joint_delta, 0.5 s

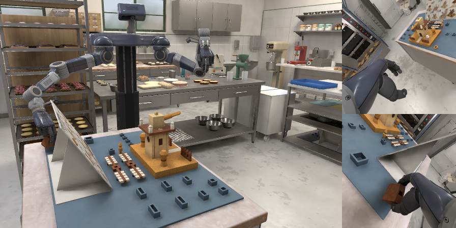R joints 70 75 -97 34 123 -56 -70, 514 -589 962, 0 0 -100, 94 33 0, 52, tips 15 15 124, 23 82 125, 6 82 125, -10 40 63, -21 39 57. L joints 53 75 -38 95 68 -105 3, 503 296 1262, 0 0 -100, -94 34 1, 48, tips 15 -15 124, 24 -78 125, 6 -78 125, -10 -40 66, -21 -39 60. Torso joints 707. Base. Camera 1834 -594 1448, -86 43 -28, 45 89 1

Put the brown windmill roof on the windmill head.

R585584424810442608731486t501515498i500490499m500491498r500500495l501501496 L500500500499499501499499t500500500i500500500r500500500l500500500 B500500500
